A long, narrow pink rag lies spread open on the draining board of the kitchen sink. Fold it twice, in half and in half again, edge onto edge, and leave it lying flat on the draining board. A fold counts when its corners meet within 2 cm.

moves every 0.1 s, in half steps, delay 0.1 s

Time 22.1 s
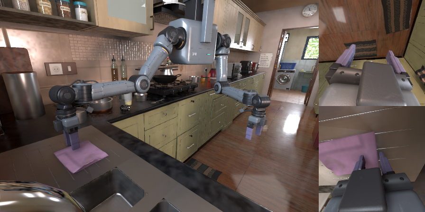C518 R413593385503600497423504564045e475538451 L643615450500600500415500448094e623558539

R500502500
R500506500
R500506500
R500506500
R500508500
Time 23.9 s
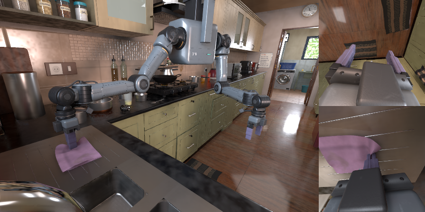C518 R413594385503600497423504564003e474538451 L642615450500600500415500448094e623558539

hold
hold
hold
hold
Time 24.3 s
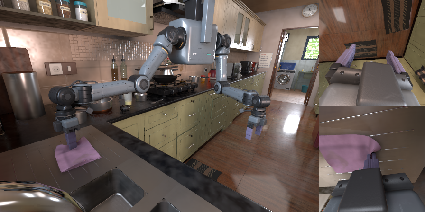C518 R413594385503600497423504564003e474538451 L642615450500600500415500448094e623558539

hold
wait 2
R506486499504498501500
R513472494506498503500
R521458484508498510500
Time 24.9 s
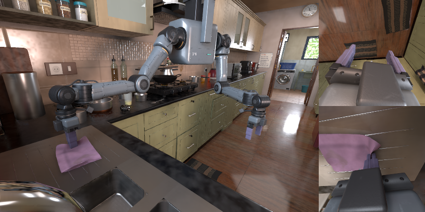C518 R414591385502600499423502563003e474538451 L643615450500600500415500448094e623558539

R529454475513498515500
R532462471519500520500
R531472473520500522500
R528484479520500522500
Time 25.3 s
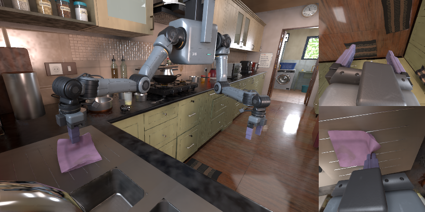C518 R420583379489599510423485562003e475537450 L642615450500600500415500448094e623558539

R525490484520500522500
R526498482518500522500
R526504479515498519500
R524508480512500514500
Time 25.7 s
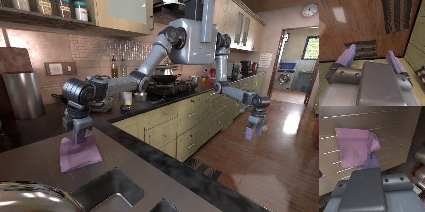C518 R426581375472593524428463558003e473534447 L642615450500600500415500448094e623558539

R519506483508500512500
R510504490505500507500
hold
hold
